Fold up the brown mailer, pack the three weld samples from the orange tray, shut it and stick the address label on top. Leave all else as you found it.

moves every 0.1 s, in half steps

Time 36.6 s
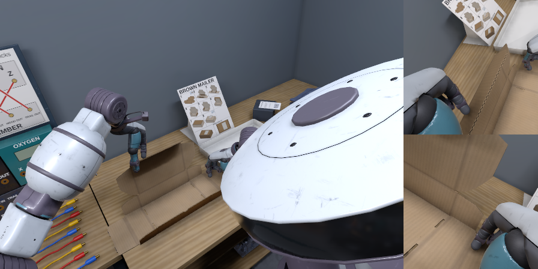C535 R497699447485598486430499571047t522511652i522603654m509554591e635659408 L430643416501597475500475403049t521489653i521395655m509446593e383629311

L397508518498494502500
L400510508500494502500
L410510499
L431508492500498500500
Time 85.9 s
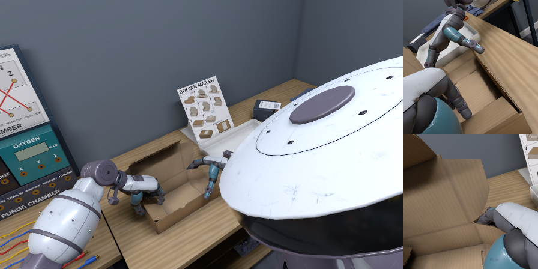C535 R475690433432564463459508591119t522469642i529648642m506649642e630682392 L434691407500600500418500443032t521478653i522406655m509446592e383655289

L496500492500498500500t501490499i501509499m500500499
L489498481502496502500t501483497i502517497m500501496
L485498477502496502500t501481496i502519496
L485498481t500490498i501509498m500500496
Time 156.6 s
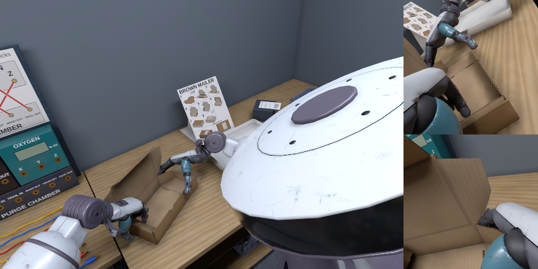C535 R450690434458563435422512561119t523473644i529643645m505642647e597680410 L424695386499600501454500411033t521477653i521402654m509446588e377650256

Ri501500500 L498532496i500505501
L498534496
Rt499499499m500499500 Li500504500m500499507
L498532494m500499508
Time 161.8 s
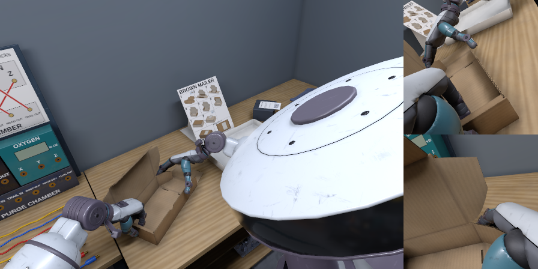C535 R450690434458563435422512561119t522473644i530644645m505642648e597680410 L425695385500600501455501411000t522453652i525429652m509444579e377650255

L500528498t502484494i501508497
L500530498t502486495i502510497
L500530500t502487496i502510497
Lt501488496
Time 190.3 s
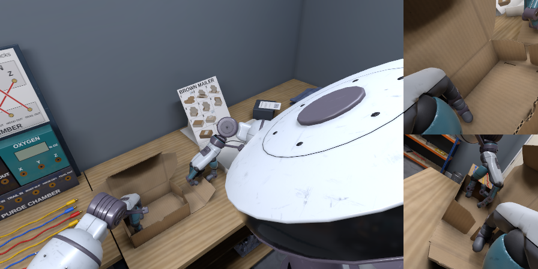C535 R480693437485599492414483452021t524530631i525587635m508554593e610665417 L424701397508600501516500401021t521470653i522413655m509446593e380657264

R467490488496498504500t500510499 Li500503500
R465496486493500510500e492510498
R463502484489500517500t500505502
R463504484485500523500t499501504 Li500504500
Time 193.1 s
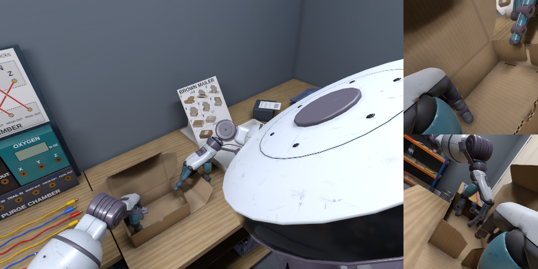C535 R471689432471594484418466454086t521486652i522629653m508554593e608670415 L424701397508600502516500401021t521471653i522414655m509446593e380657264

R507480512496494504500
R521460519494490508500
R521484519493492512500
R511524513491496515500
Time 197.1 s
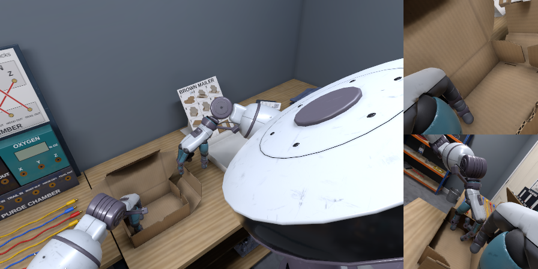C535 R472667431478597487418474448059t521496654i522595655m508554593e603658423 L424701397509600502516500401019t521470653i523415655m509446593e380657264

R532484526503500490500t500503499
R521498521t500508500i500498500 Li500503499
R509504514t500510500
R501508510t500510500
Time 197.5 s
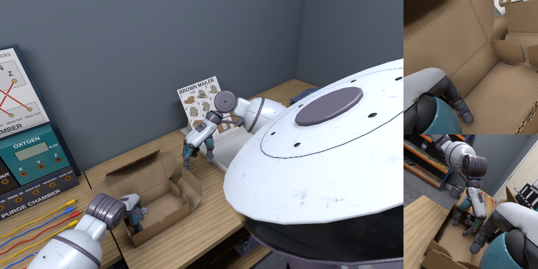C535 R478664434482598489417479448050t522503654i522594655m508554593e606655424 L424701397509600501516500401019t521470653i522415655m509446593e380657264

R501508510t500510500 Li500503499
R501506510t500510500 Lt503492499
R501506510t500510500
R500508508t500510500
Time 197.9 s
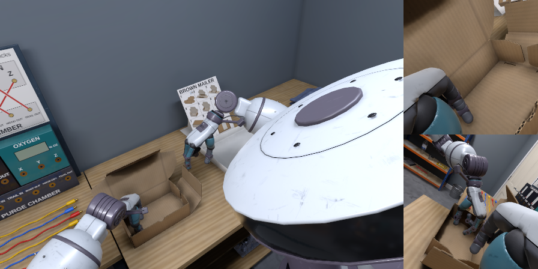C535 R479664435482598489417479448040t522514654i522594655m508554593e606655423 L424701397509600501516500401019t521469653i522414654m509446593e380657264

R500508508t500507499i501490498m500500498 Li500503500
R501506510t501519497i503478496m500499496
R501506510t500500499i500502500m500501500
Rt500499500i499507501m500500501 Lt502493499
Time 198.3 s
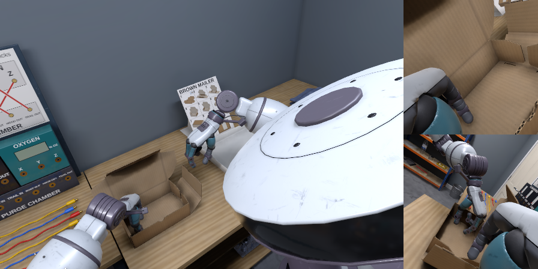C535 R480665436482598489417479448023t522526652i523585654m509554592e607655423 L424701397509600501516500401019t521469653i522414654m509446593e380657264

Rt499494501i498513502m500501502
Rm500500501
hold
R498508508
R511518515
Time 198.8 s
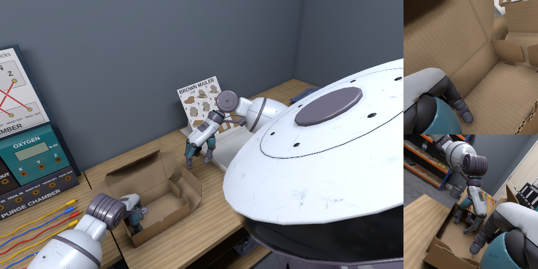C535 R480665436482598489417479448031t521522653i522593655m509554593e608655423 L424701397509600501516500401019t521470653i522414654m509446593e380657264

R524532527 Li500502501
R526552529
R519566521
R498564506
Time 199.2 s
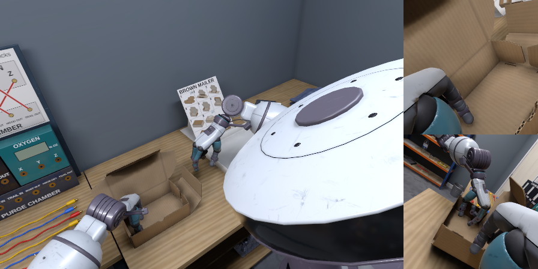C535 R485674440481598489417478448031t521522653i522593655m509554593e612657420 L424701397509600502517501401019t521470653i522415655m509446593e380657263

R476546493
R459526482e480510503
R453512477500500500500
R450504475498500502500 Li499500500
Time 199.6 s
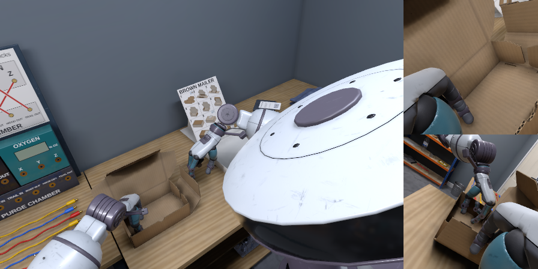C535 R479679436482598489417478448031t521522653i522593655m509554593e609660420 L424701397509600502517501401019t521470653i522415655m509446593e380657263

R450504475
R451504477498500502500 Lt502493500
R453508477498500504500i500501500
R461518482496500504500 Li499499500
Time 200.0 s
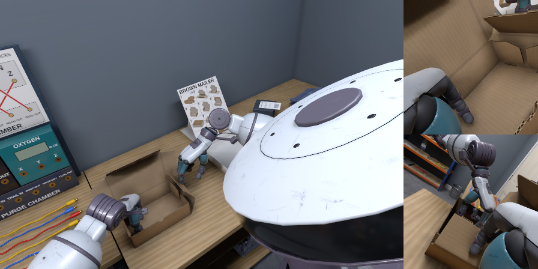C535 R471679430480597488418477448031t521522653i522593655m509554593e602663420 L424701397509600502517501401019t521470653i522415655m509446593e380657264

R469528488496500504500
R478532495
R484532497
R484526497498500500500
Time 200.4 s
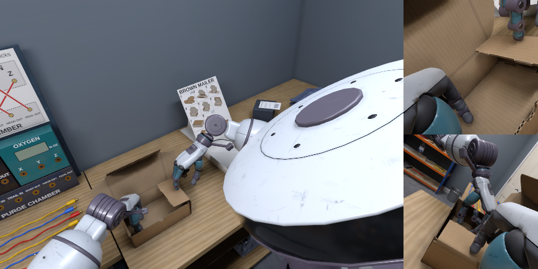C535 R465682426477596486419473448032t521522653i522595655m509554593e600667419 L424701397509600502516500401019t521469653i522414655m509446593e380657264

R480520495498500502500
R473514492498500502500 Li500499500
R467512488
R465512486500498498500i499499499e474500505 Lt502495500
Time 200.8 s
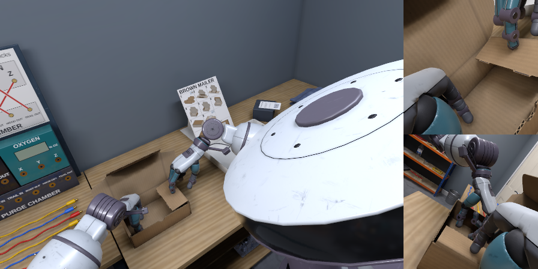C535 R461684423475596485419471449032t521522653i522595655m509554593e596669418 L424701397509600501517500401019t521469653i522414655m509446593e380657264

R465512488502496496500
R467512490506496492500i500499500
R469516490509496485500
R473518492515496477500
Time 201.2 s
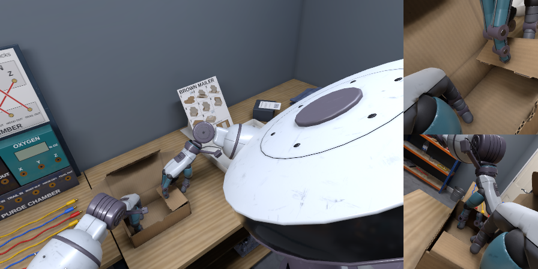C535 R455686419481597488419477445031t521522653i521594654m509554593e589668420 L424701397509600501517500401019t521469653i522414654m509446593e380657264

R478520495518498471500 Lt502496499
R484518499515500475500
R490516503511500481500
R494512504505500490500
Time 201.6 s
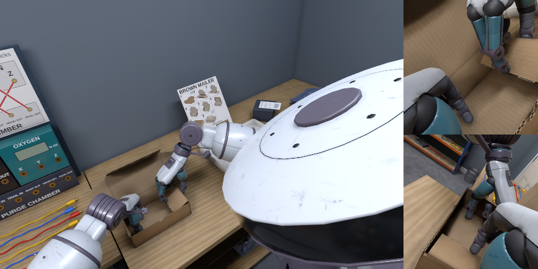C535 R453688418498600498418497443033t521521653i522593654m509554593e581663424 L424701397509600502517500401019t521470653i523414654m509446593e380657264

hold
hold
R500504508500500500500t501501500i500499500 Li499499501
R505502510t500505500i500496500 Lt502496501
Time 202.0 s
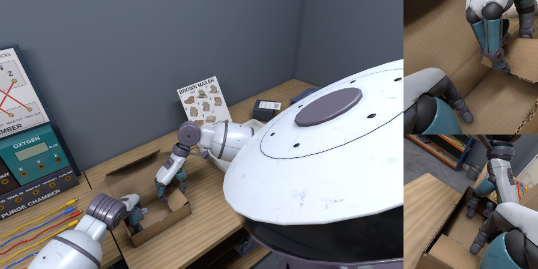C535 R454688418499600500418499443033t521521653i521594654m509554593e581662424 L424701397509600502517500401020t521470653i522415654m509446593e380657264

R509504514t501515498i502486498m500500497
R511506515t502525495i504476495m500499496
R511508515i503479495m500499496 Li499498500
R509510514t501513497i501489498m500500496
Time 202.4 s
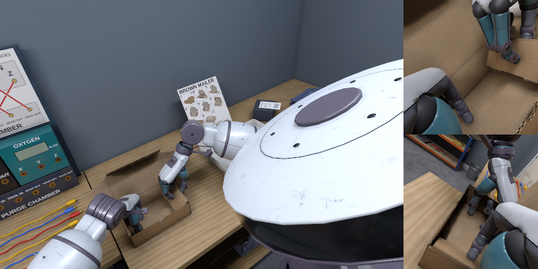C535 R457688420499600500418499443007t522537651i524576651m509554589e583662424 L424701397509600501516500401019t521470653i522415655m509446593e380657264

R509510514t500505500i499499501m500500496
R509510514t500500501i499502502m500500496
R509514514t500495502i499502501m500500496
R507518514t500490503i499507502m500500503
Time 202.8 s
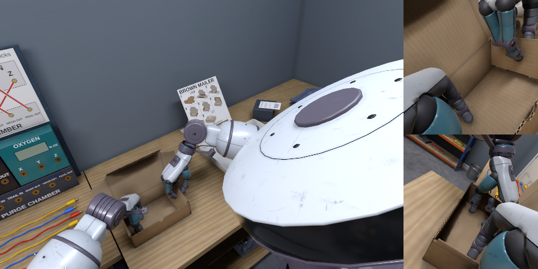C535 R459689422499600500418499443007t522539651i523580654m509554584e586662424 L424701397509600501516500401019t521469653i522414655m509446593e380657264

R505526514t499488502i498511501
R501528512t499489501i498513501 Lt501498500
Rt500493500i499509500m500500503
Rm500501505
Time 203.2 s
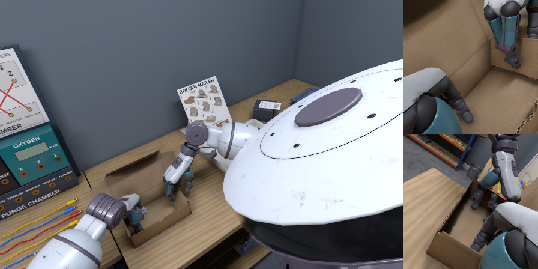C535 R460692423499600500418499443028t521526653i521595655m509554588e587663423 L424701397509600501516500401019t521469653i522414654m509446593e380657264

R496506506m500500503 L496506506i499498501
Rt500499500i500499499m500501504 Lt501498500
Ri500497499m499501505 Lt500501500
Ri500496499 L500506498500500500500t499502500i500501500
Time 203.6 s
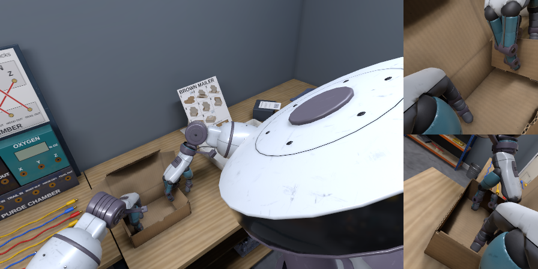C535 R459691423499600500418499443030t521525653i521597654m509554590e587663424 L423701398509600501517500401018t522467653i522414655m509446593e380657264

R500508500i501495500m499501506 Lt500502500
Ri501494500m500502505 Lt500502500
R502514498i501494500 L500524498t500501500i500502499
R504518496500500496500i500494500 L500546494
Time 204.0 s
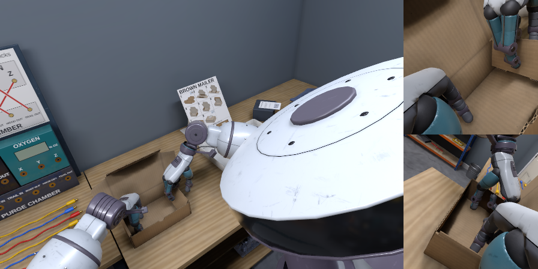C535 R459691423498600500417499444029t521525653i522594654m508554592e587663423 L423701398509600502517501401020t521470653i522413655m509446593e380657264

R504526496i500494500 L501554490i500502499
R502532498 L500554492
R500538502 Li501505500
R500542502m500501506 Lt500503502i501507500
